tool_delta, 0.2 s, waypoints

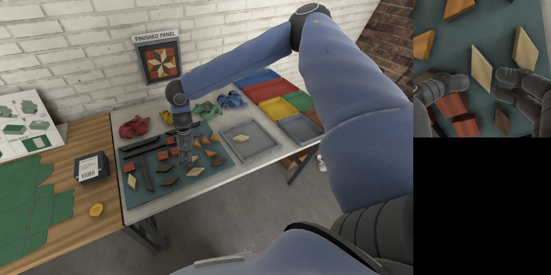R -93 691 492, 0 100 0, 1 0 -100, 34, tips 0 -29 159, 15 28 161, -15 27 161. Camera 1535, 0 74 67, 100 0 0

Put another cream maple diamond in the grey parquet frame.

R501499508500500500501t500500500i500500500m500500500
